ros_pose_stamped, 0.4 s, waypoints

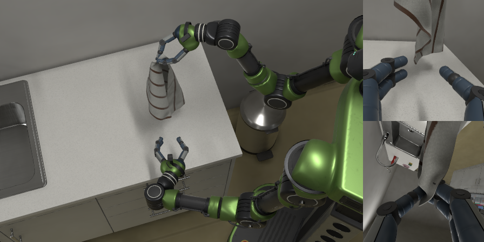R 655 -4 507, 51 67 -53, -85 34 -40, 0, tips 0 -3 146, 12 6 147, -12 5 147. L 563 118 163, 56 -81 -17, -82 -57 0, 49, tips 0 34 145, 12 -33 147, -12 -33 147. Camera 148 768 1951, 21 -38 -90, -88 -48 -1
right_pose: {position: {x: 0.6550, y: -0.0037, z: 0.5067}, orientation: {x: -0.567, y: 0.668, z: 0.102, w: 0.472}}
right_gripper: {position: 0.0000}
right_thumb: {thumb_x: 0.0000, thumb_y: -0.0035, thumb_z: 0.1459}
right_index: {index_x: 0.0115, index_y: 0.0056, index_z: 0.1474}
right_middle: {middle_x: -0.0115, middle_y: 0.0052, middle_z: 0.1470}
left_pose: {position: {x: 0.5632, y: 0.1181, z: 0.1627}, orientation: {x: 0.677, y: -0.355, z: 0.570, w: 0.301}}
left_gripper: {position: 0.0492}
left_thumb: {thumb_x: 0.0000, thumb_y: 0.0337, thumb_z: 0.1455}
left_index: {index_x: 0.0115, index_y: -0.0326, index_z: 0.1467}
left_middle: {middle_x: -0.0115, middle_y: -0.0326, middle_z: 0.1465}

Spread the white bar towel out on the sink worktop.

right_pose: {position: {x: 0.6544, y: -0.0012, z: 0.5089}, orientation: {x: -0.676, y: 0.590, z: 0.052, w: 0.437}}
right_thumb: {thumb_x: 0.0000, thumb_y: 0.0196, thumb_z: 0.1320}
right_index: {index_x: 0.0115, index_y: -0.0131, index_z: 0.1379}
right_middle: {middle_x: -0.0115, middle_y: -0.0131, middle_z: 0.1378}
left_pose: {position: {x: 0.5670, y: 0.1188, z: 0.1643}, orientation: {x: 0.669, y: -0.370, z: 0.563, w: 0.313}}
left_gripper: {position: 0.0494}
left_thumb: {thumb_x: 0.0000, thumb_y: 0.0340, thumb_z: 0.1455}
left_index: {index_x: 0.0115, index_y: -0.0329, index_z: 0.1467}
